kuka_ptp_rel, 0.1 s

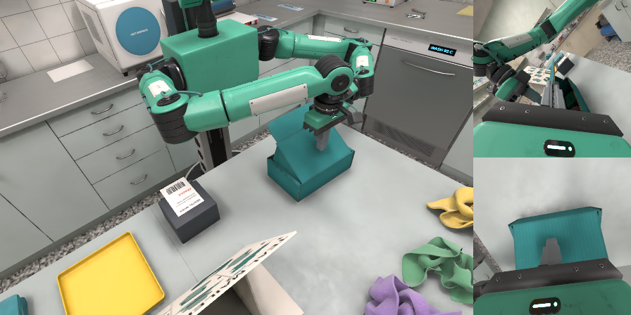R joints 102 12 -86 76 -80 99 64, 632 8 121, 0 0 -100, 1 -100 0, 0. L joints 70 57 -69 113 -19 37 44, 533 85 160, 1 -100 0, -51 -1 -86, 2. Torso joints 487. Camera 997 -460 625, -64 35 -68, 55 83 -10

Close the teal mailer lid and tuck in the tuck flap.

R: PTP_REL {A1 -0.06, A2 -0.07, A3 -0.04, A4 -0.06, A5 -0.05, A6 -0.06, A7 -0.01}
R: GRIP(0.2)
L: GRIP(0.1)
